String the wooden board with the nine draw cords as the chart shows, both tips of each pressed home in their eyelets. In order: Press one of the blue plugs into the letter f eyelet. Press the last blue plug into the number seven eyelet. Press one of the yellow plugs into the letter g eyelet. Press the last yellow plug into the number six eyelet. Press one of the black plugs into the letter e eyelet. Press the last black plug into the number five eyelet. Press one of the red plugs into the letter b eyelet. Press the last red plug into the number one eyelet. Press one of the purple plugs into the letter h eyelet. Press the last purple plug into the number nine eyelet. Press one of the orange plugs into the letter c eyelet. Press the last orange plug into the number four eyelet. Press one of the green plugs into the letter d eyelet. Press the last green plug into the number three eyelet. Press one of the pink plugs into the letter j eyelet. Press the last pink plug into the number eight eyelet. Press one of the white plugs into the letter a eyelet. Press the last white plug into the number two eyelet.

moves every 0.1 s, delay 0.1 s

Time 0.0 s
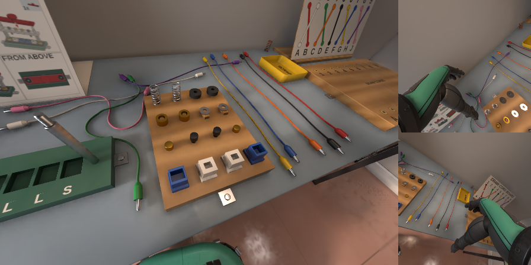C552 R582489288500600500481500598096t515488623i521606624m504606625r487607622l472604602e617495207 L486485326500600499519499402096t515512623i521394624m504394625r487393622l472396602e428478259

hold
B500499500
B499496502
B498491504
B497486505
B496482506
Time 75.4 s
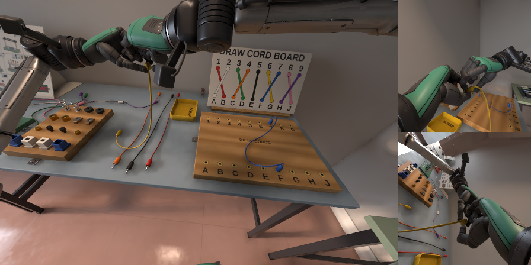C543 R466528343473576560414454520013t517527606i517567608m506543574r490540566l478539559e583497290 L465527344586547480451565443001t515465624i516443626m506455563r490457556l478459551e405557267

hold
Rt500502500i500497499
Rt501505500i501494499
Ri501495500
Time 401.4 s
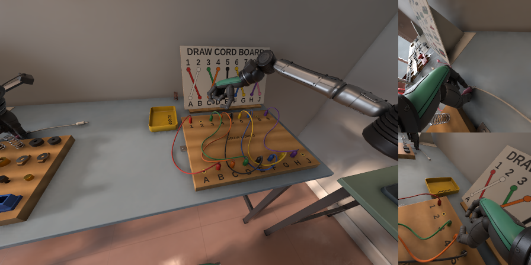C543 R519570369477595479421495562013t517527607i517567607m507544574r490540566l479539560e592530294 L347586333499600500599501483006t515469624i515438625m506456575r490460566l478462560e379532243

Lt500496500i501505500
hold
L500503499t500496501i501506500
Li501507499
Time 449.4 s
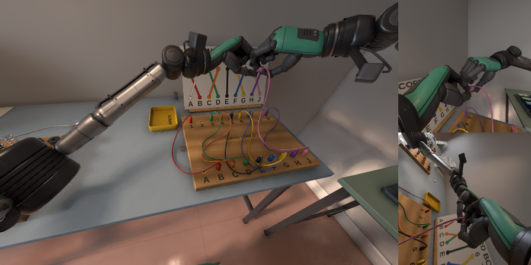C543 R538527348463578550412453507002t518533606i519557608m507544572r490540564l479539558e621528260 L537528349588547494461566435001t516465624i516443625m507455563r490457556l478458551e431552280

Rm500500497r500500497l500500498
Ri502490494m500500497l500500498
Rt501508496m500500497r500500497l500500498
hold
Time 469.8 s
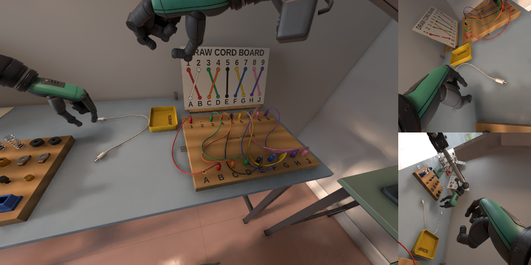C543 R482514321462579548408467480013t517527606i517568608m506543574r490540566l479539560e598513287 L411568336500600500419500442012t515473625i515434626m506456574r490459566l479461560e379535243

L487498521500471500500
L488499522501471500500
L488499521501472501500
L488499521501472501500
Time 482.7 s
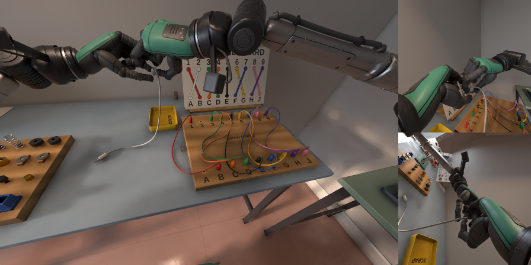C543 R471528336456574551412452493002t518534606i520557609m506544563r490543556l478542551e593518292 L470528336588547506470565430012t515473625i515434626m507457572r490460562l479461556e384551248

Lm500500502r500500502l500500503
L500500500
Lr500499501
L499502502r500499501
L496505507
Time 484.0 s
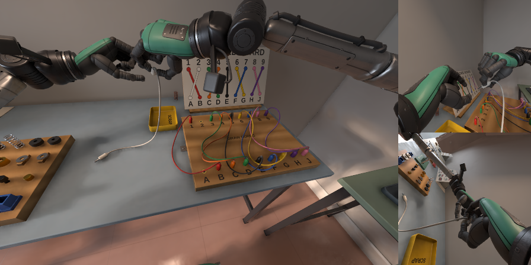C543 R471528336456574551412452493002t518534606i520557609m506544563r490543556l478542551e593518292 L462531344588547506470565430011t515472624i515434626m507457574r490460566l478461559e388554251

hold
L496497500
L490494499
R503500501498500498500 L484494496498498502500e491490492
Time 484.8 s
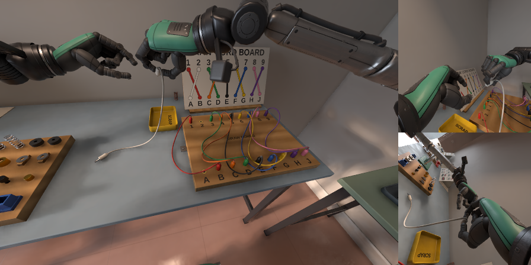C543 R474528337460580544410457497002t518534606i520557609m506544563r490543556l478542551e593517292 L453530342585552510472560425011t515472624i515434626m507457574r490460566l478461559e382549244

R523503514479497488500 L488518484488482513500
R524502515478497487500 L489519483488480513500
R524503514478497487500 L489519483487480513500
R523503514478497488500e476492510 L489519484487481514500
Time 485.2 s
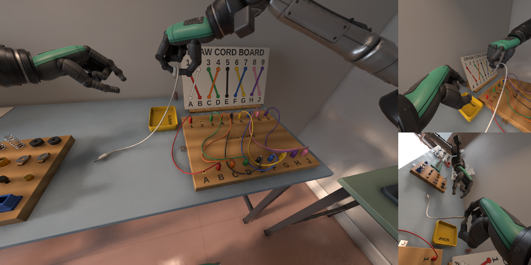C543 R484530343473595515404473503002t518534606i520557609m506544563r490543556l478542551e588517295 L446538336569569521485542411011t515472624i515434626m507457574r490460566l478461559e374537230

R523504515478498488500e473492510 L489520485487480514500
R522503514480498488500e470493510 L488521485487480514500
R519503512483498489500e469494509 L488520485487480514500
R514502508487498492500e474495506 L489519485487480514500
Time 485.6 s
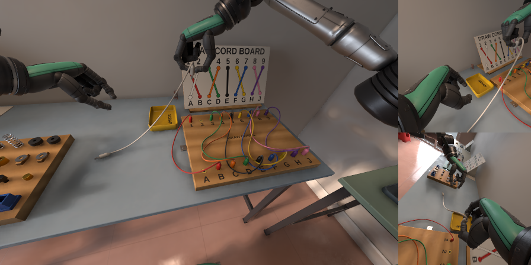C544 R495532347490598483401491505002t518534606i520557609m506544563r490543556l478542551e576514299 L440547328547585523506523403011t515472624i515434626m507457574r490460566l478461559e373532224

R509503505491499495500t502508496i501489493m500501500 L489520486487480514500
R505502503496500497500 L489521486486480514500
L490522486486480513500
L491522487487481513500
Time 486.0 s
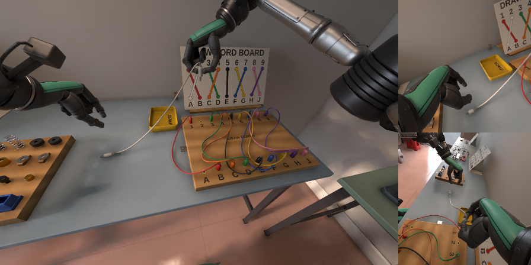C543 R499533350498595469400499503002t519534606i518557608m506545563r490543556l478542551e568514302 L434557322523596516533508406011t515472624i515434626m507457574r490460566l478461559e374531229

L491522488489483512500
L493521491491487510500
L496520494493491507500
L498516497495495504500
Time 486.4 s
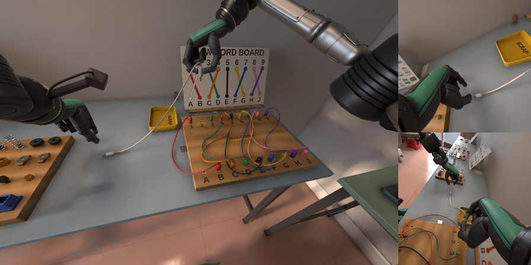C543 R499533350499595469400500504002t519534606i518557608m506545563r490543556l478542551e568514302 L429567316504600504554502416011t515472624i515434626m507457574r490460566l478461559e377532238

L499511498
hold
hold
L501500500
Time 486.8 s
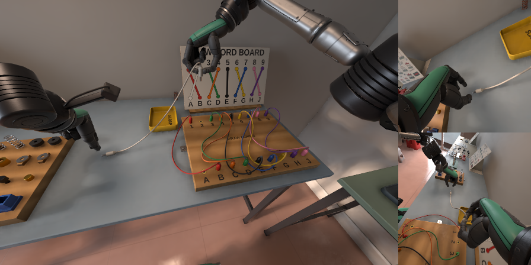C543 R499533350499595469400500504002t519534606i518557608m506545563r490543556l478542551e568514302 L428572315500600500558500419011t515472624i515434626m507457574r490460566l478461559e378533240

hold
hold
hold
hold
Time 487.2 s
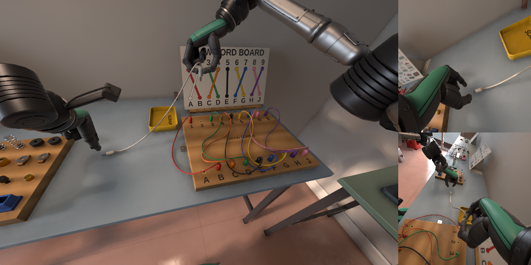C543 R499533350499595469400500504002t519534606i518557608m506545563r490543556l478542551e568514302 L429572315500600500558500418011t515472624i515434626m507457574r490460566l478461559e378533240

hold
hold
hold
hold
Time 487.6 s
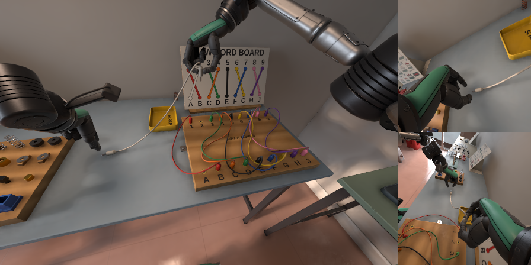C543 R499533350499595469400500504002t519534606i518557608m506545563r490543556l478542551e568514302 L429572315500600500558500418011t515472624i515434626m507457574r490460566l478461559e378533240

hold
hold
Rt499508496
hold
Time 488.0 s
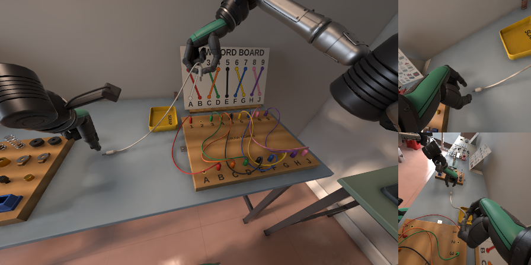C543 R499533350499595469400500504002t519534606i518557608m506545563r490543556l478542551e568514302 L429572315500600500558500418011t515472624i515434626m507457574r490460566l478461559e378533240

hold
hold
hold
hold
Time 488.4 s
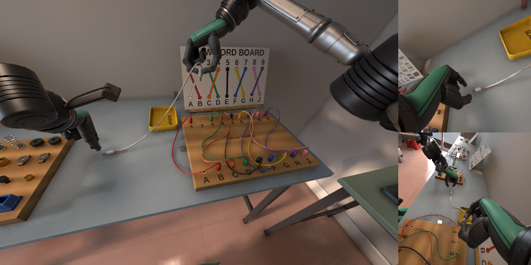C543 R499533350499595469400500504002t518534606i518557608m506545563r490543556l478542551e568514302 L429572315500600500558500418011t515472624i515434626m507457574r490460566l478461559e378533240

hold
hold
hold
hold
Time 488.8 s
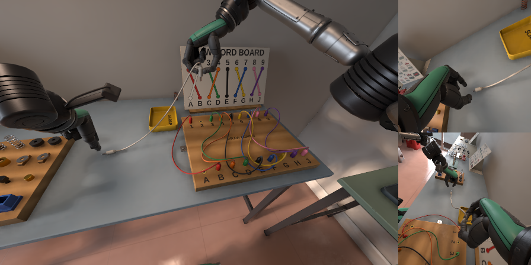C543 R499533350499595469400500504002t518534606i518557608m506545563r490543556l478542551e568514302 L429572315500600500558500418011t515472624i515434626m507457574r490460566l478461559e378533240

hold
hold
hold
hold
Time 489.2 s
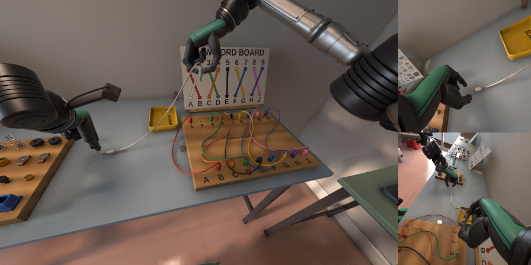C543 R499533350499595469400500504002t518534606i518557608m506545563r490543556l478542551e568514302 L429572315500600500558500418011t515472624i515434626m507457574r490460566l478461559e378533240

hold
hold
hold
hold
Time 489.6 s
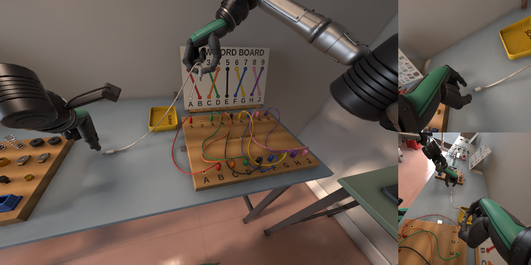C543 R499533350499595469400500504002t518534606i518557608m506545563r490543556l478542551e568514302 L429572315500600500558500418011t515472624i515434626m507457574r490460566l478461559e378533240

hold
hold
hold
hold
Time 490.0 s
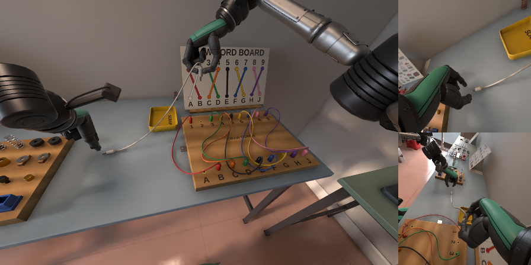C543 R499533350499595469400500504002t518534606i518557608m506545563r490543556l478542551e568514302 L429572315500600500558500418011t515472624i515434626m507457574r490460566l478461559e378533240

L500506502500504500500e498498496
L500514505500508500500
L500522508500512500500
L500527508500513500500
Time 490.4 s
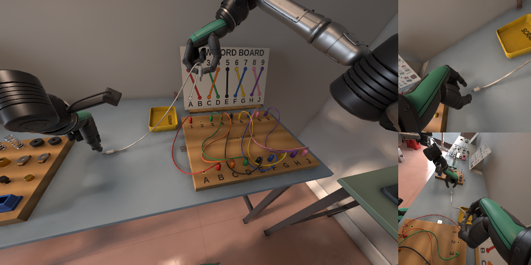C543 R499533350499595469400500504002t518534606i518557608m506545563r490543556l478542551e568514302 L429575317500600500553500415011t515472624i515434626m507457574r490460566l478461559e377533239

L499523506500510500500
L500518503501505500500
L501512501501502500500
L500508500
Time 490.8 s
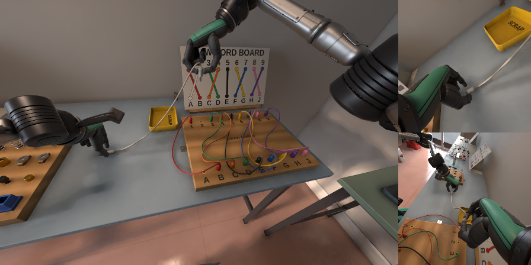C543 R499533350499595469400500504002t518534606i518557608m506545563r490543556l478542551e568514302 L429585319500600500540500408011t515472624i515434626m507457574r490460566l478461559e377537237

L500504500
hold
Lt500498500i501504500
Lt500496500i501506500
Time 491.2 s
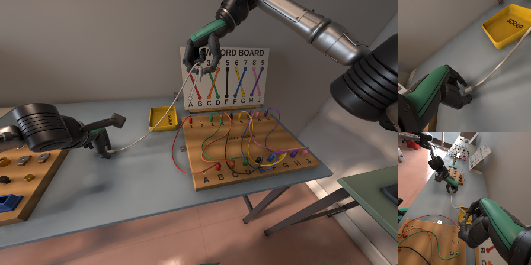C543 R499533350499595469400500504002t518534606i518557608m506545563r490543556l478542551e568514302 L429587320500600501540501408011t515472624i515434626m507457574r490460566l478461559e376538237

hold
Lt500496500i501507499
Lt500497500i501507499
Lt500497500
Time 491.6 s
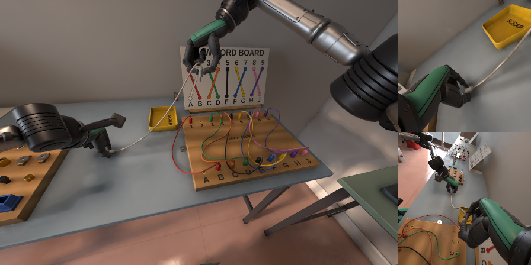C543 R499533350499595469400500504002t518534606i518557608m506545563r490543556l478542551e568514302 L429587320500600501540501408005t515468624i516439626m507457574r490460566l478461559e376538237

Lt500501500i500501500
Lt500496499i500504499r500500499
Lt501492498i501508497m500500497r500500497l501500498
Lt501489497i502511496
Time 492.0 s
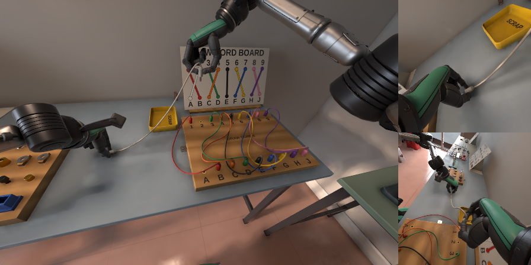C543 R499533350499595469400500504002t518534606i518557608m506545563r490543556l478542551e568514302 L429587320500600501540501408002t515467624i516442625m507457574r490460565l478461559e376538237

Li502510496m500500497r500500497l501499497
Lt501489497i502510497m500500497r500500497
Li501510497m500500497r500500497l501500498
Lm500500497r500500497l500500498
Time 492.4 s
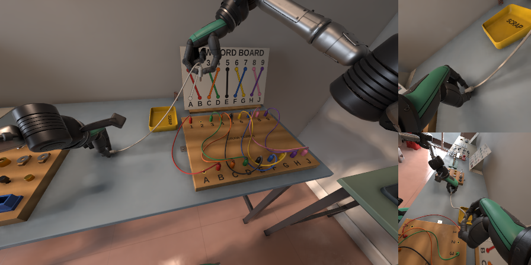C543 R499533350499595469400500504002t518534606i518557608m506545563r490543556l478542551e568514302 L429587320500600500540500408001t515466624i517443625m507457569r490460561l479460556e376538237

hold
L500500500m500500497r500499497l500500498
L500497500
L500492500m500500497l500499498
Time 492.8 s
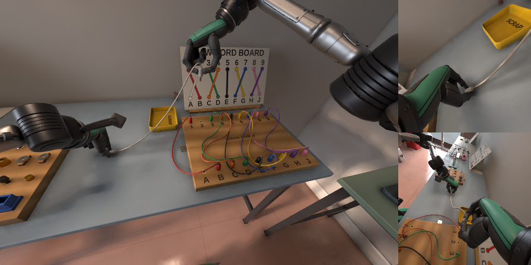C543 R499533350499595469400500504002t518534606i518557608m506545563r490543556l478542551e568514302 L429587319500600500540500408001t515466624i516443625m507456566r490459558l479460553e376537237

L501485500501501498500m500499498r499499498
L504479500502503497500
L508474502504507494500
L511472504507511491500m500499499r500498499l500499499
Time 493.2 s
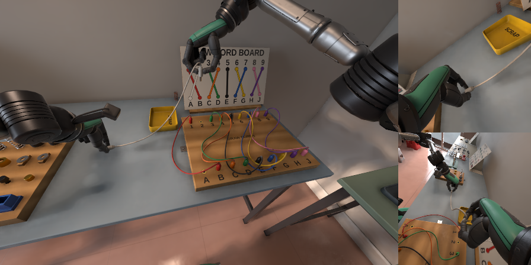C543 R499533350499595469400500504002t518534606i518557608m506545563r490543556l478542551e568514302 L430580320503600503536501407001t515466624i516443625m507455564r490458556l478459552e376536236

L515471506509514488500
R500500499 L518470507511516486500
R501503495500502500500 L519470507512518485500
R502507490500505500500 L519471507512518485500e496495485
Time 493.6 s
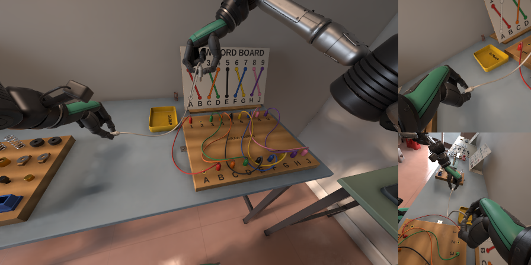C543 R499533350499595469400500504002t518534606i518557608m506545563r490543556l478542551e569514302 L438567323523596514516510402002t515466624i516443625m507455563r490457556l478458551e374534230

R503514481501509500500 L519471508511518485500
R505521472501512500500 L519471508511518484500
R506525464500515501500e551509478 L519471508512517484500
R506528459500518501500 L519472508512517484500
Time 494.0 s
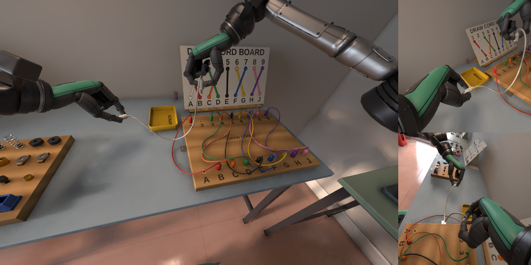C543 R501540340495595471402500519002t518534606i518557608m506545563r490543556l478542551e583517298 L447554327548585519494525403002t515466624i516443625m507455563r490457556l478458551e373533226

R506529457500518500500 L519472509512518484500
R506531458500518500500 L519472510512518485500
R506530459500518501500t499508496 L519472511512517485500
R506530460500516501500 L519473510511517484500
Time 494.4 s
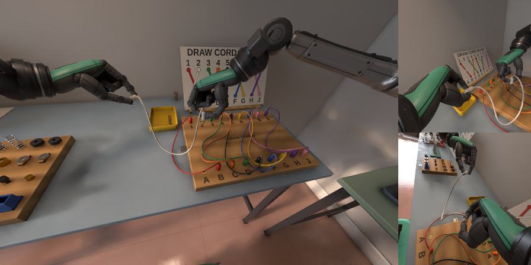C543 R503554322487596474411500545002t518534606i518557608m506545563r490543556l478542551e602521286 L456541331571569517477545414002t515466624i516443625m507455563r490457556l478458551e374536230

R505530467500513500500 L518475509510516485500
R503529475500510500500 L516478508510514487500
R502528484500506500500e509504489 L512484506507510490500
R501525490 L508490504505507494500
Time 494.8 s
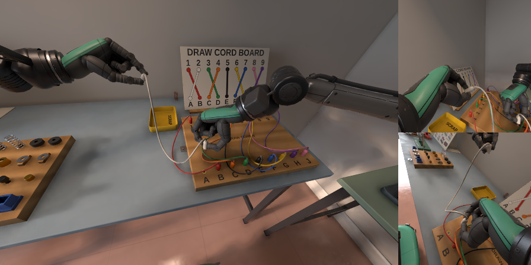C543 R505567309481595477420499561002t517534606i518557608m506545563r490543556l478542551e612526276 L464530335586551509471562428002t515466624i516443625m507455563r490457556l478458551e380547241

R501520492500501500500 L504494501503504497500
R502515492
R502509492
R502505494
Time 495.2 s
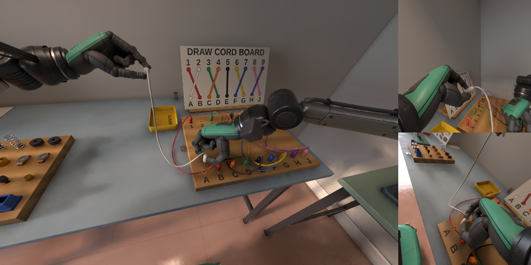C543 R505575306481595477421499562002t517534606i518557608m506545563r490543556l478542551e614527273 L466528335588547506470566431002t515466624i516443625m507455563r490457556l478458551e383550245

Rt501510495i502489494
hold
R500500500
hold
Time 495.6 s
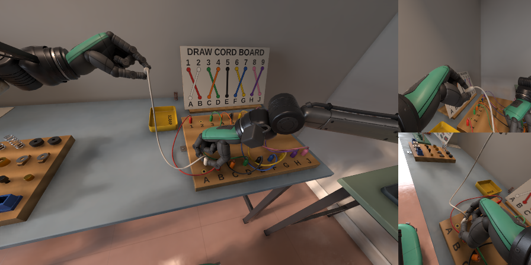C543 R506576304481595477421499562002t517534606i518557609m506545563r490543556l478542551e615528272 L466528335588547506470566431002t515466624i516443625m507455563r490457556l478458551e383550245

hold
hold
hold
hold
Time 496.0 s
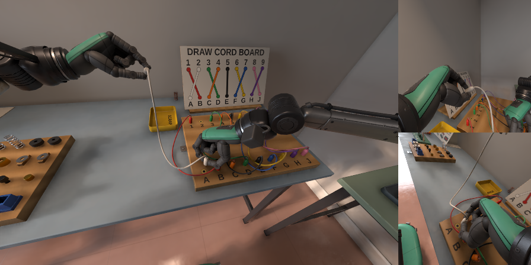C543 R506576304481595477421499562002t517534606i518557609m506545563r490543556l478542551e615528272 L466528335588547506470566431002t515466624i516443625m507455563r490457556l478458551e383550245

R499500498501500501500t502511495i503488493
R499500496
R499501494502500502500i503487493
R499501493502500503500t501512494
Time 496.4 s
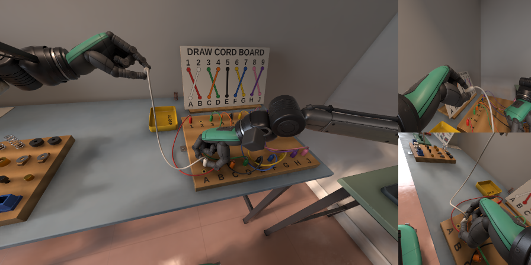C543 R506576304480595478421497562002t518534607i518557609m506545563r490543556l478542551e615528272 L466528335588547506470566431002t515466624i516443625m507455563r490457556l478458551e383550245

R499502496
R500503498
R500504499
R500504500
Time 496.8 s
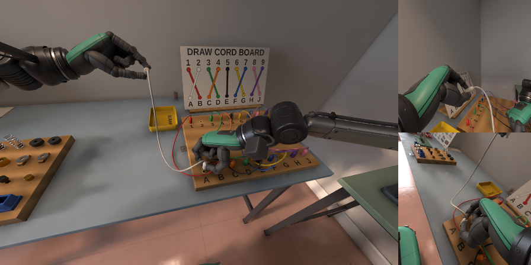C543 R505577302477595480422495562002t518534607i518556609m506545563r490543556l478542551e616529270 L466528335588547506470566431002t515466624i516443625m507455563r490457556l478458551e383550245

R500504500
R500504500
R500504500
R500503500
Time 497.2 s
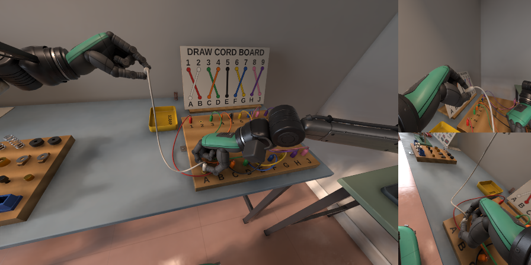C543 R505579302477595480421495562002t518534607i518556609m506545563r490543556l478542551e616529270 L466528335588547506470566431002t515466624i516443625m507455563r490457556l478458551e383550245

R500502499
hold
hold
hold
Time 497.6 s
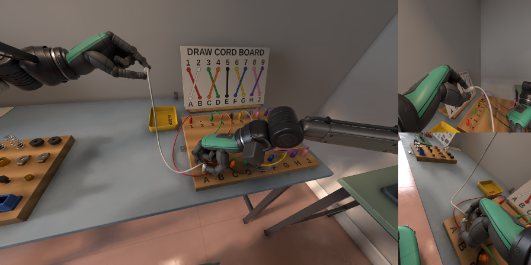C543 R505580302477595480422495562002t518534607i518556609m506545563r490543556l478542551e616530271 L466528335588547506470566431002t515466624i516443625m507455563r490457556l478458551e383550245

hold
R500501500t501514493i503485491
R500503500t503520488i505480486
R501506500t503521487i505479485
R501509499
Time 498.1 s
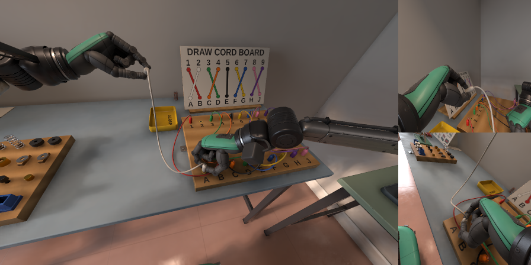C543 R505580302477595480421494562002t518534607i518556609m506545563r490543556l478542551e616530271 L466528335588547507470566431002t515466624i516443625m507455563r490457556l478458551e383550245

R500510499
R500510499
R500509499
R500507499
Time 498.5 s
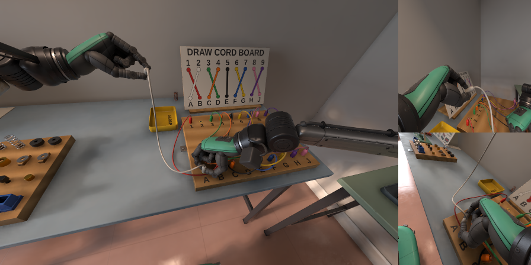C543 R505583303477595480422494562002t518534606i518556609m506545563r490543556l478542551e616531271 L466528335588547507470566431002t515466624i516443625m507455563r490457556l478458551e383550245

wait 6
R500505499t501519489i504481487m500499501r500500501
R500504499t500510495i502492493m500499505r500498503l501499503
R500502499t499498500i499506498m500500506r500499505l501497505
R500501499t499494500i499510499m500499508r500499505l500499504
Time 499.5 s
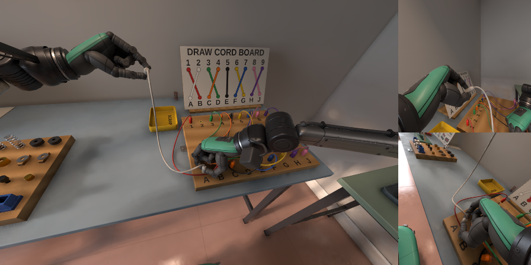C543 R505583303477595480422494562002t518534606i519557609m506544565r490542557l479541552e616531271 L466528335588547507470566431002t515466624i516443625m507455563r490457556l478458551e383550245

Rt499492501i499511500m500500503l500499502
R501498500t499492501i499506500m500500502r500500502l500500502
R502496502m500500503r500500502
R503493504i500499501r500500502l500500502
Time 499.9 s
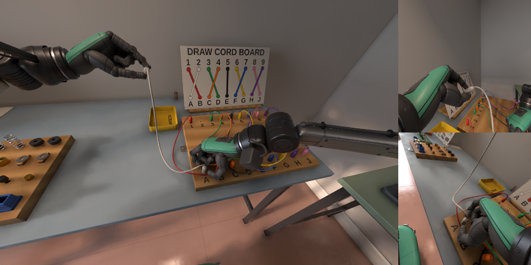C543 R505583302478595479422495562014t517527606i517568607m506544571r490541562l479539557e616531271 L466528335588547507470566431002t515466624i516443625m507455563r490457556l478458551e383550245

R506487508t500501500r500500502l500500502
R508481511501499500500t500502500
R506474512503498500500r500499501
R501467512505496501500r500499501
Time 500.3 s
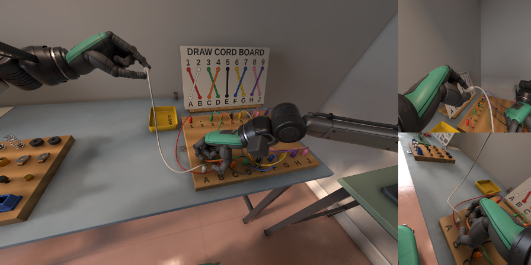C543 R508578305478595480421494561015t517525607i517567608m506544574r490541565l478539559e617530269 L466528335588547507470566431002t515466624i516443625m507455563r490457556l478458551e383550245

R493462512509493501500r500499501
R486459510514490500500e492485512
R479456508518488501500 L500500500
R475455506520486501500
